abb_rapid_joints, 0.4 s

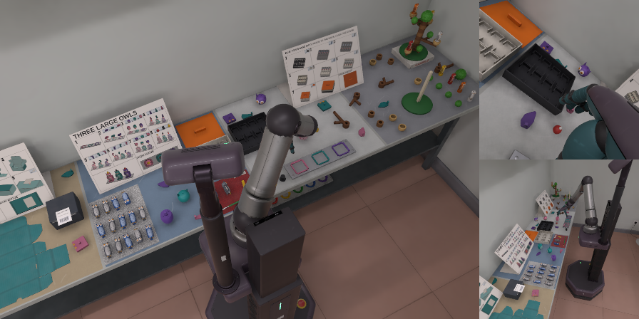R joints 61 31 4 108 57 35 -106, 393 -330 176, -1 1 -100, 100 3 -1, 96, tips 15 -12 123, 21 106 124, 4 106 125, -13 107 122, -28 104 102. Torso joints 684. Base. Camera -499 254 1526, 54 -22 -81, -44 -90 -5
MoveAbsJ [61.0,31.2,4.0,107.5,57.1,35.3,-105.7], vmax, fine, tool0;
g_MoveTo 96.0;
Set_thumb [14.9,-12.0,123.1];
Set_index [21.1,105.6,124.2];
Set_middle [4.0,106.2,125.3];
Set_ring [-12.5,106.7,121.6];
Set_little [-28.1,104.4,102.2];
Set_torso [684.3];
Set_base [0.0,0.0,0.0];

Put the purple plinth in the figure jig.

MoveAbsJ [44.7,37.8,3.6,95.9,53.0,29.0,-88.1], vmax, fine, tool0;
Set_base [-0.2,0.0,0.0];
